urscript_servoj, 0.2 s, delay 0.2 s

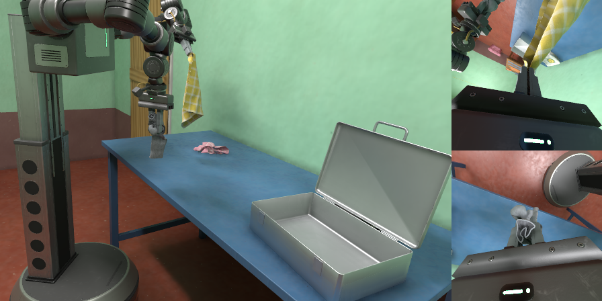R joints 97 33 -112 124 -71 -6 106, 423 -218 253, 0 0 -100, -96 28 0, 16. L joints 101 44 -75 138 -63 -12 151, 475 99 505, 46 -61 -65, 64 73 -24, 2. Torso joints 880. Base. Camera 719 -1351 541, -4 96 -29, 99 7 8
servoj([1.6934, 0.5696, -1.9601, 2.1670, -1.2391, -0.0966, 1.8428]) # right
rq_move(219) # right
servoj([1.7616, 0.7690, -1.3013, 2.4045, -1.1022, -0.2050, 2.6400]) # left
rq_move(250) # left
set_torso([0.880])
set_base([0.000, 0.000, 0.0000])

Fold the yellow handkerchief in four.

servoj([1.6959, 0.5745, -1.9598, 2.1706, -1.2411, -0.0944, 1.8471]) # right
rq_move(225) # right
servoj([1.7795, 0.7696, -1.3256, 2.3993, -1.0799, -0.2003, 2.6326]) # left
rq_move(243) # left
set_torso([0.879])
set_base([0.000, 0.000, -0.1891])
